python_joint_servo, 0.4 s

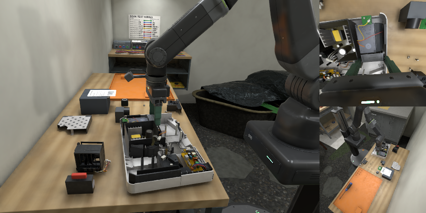R joints 2 42 91 0 47 -12, 535 -79 69, 0 0 -100, 18 -98 0, 71. Torso joints 490. Camera 566 523 379, -7 -91 -41, -100 6 5
arm.servo_j([0.029, 0.725, 1.596, 0.000, 0.823, -0.208])
arm.gripper.move(0.071)
torso.move(0.490)

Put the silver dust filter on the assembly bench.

arm.servo_j([0.029, 0.726, 1.595, 0.002, 0.824, -0.211])
arm.gripper.move(0.059)
